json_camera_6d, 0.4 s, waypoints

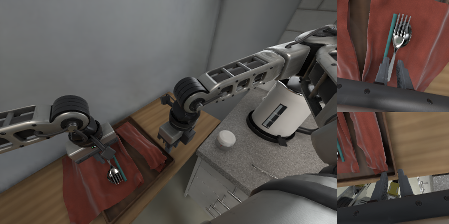R 11 113 410, -18 72 68, 70 -39 60, 22. L -205 148 410, -2 70 72, -77 45 -46, 17. Base. Head -22 45. Camera 448, 0 -71 -71
{"right": {"position": [0.011, 0.113, 0.410], "rotation": [-0.696, -0.576, 0.428, 0.696, -0.394, 0.601], "gripper": 0.022}, "left": {"position": [-0.205, 0.148, 0.410], "rotation": [0.641, 0.560, -0.525, -0.767, 0.451, -0.456], "gripper": 0.017}, "base": [0.000, 0.000, 0.000], "head": [-0.384, 0.785]}

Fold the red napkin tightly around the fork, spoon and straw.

{"right": {"position": [0.002, 0.119, 0.404], "rotation": [-0.704, -0.565, 0.431, 0.691, -0.405, 0.599], "gripper": 0.022}, "left": {"position": [-0.213, 0.107, 0.432], "rotation": [0.628, 0.641, -0.442, -0.772, 0.446, -0.452], "gripper": 0.017}, "base": [0.000, 0.000, 0.000], "head": [-0.383, 0.785]}
